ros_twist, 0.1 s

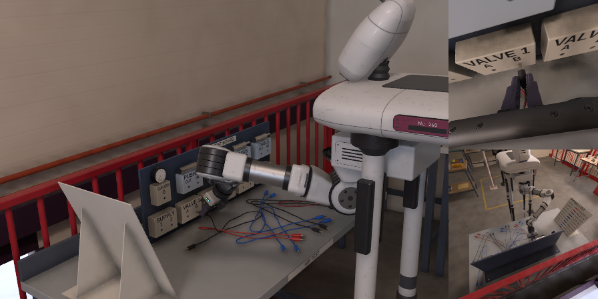R 852 -116 63, 64 0 -77, 0 -100 0, 12. Base. Camera -312 1185 824, 60 -74 -29, -78 -62 -4

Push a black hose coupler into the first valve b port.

twist: {linear: {x: 0.000, y: 0.000, z: 0.000}, angular: {x: 0.00, y: 0.00, z: 0.00}}
gripper: {position: 0.000}
cmd_vel: {linear: {x: 0.000, y: 0.000}, angular: {z: 0.00}}
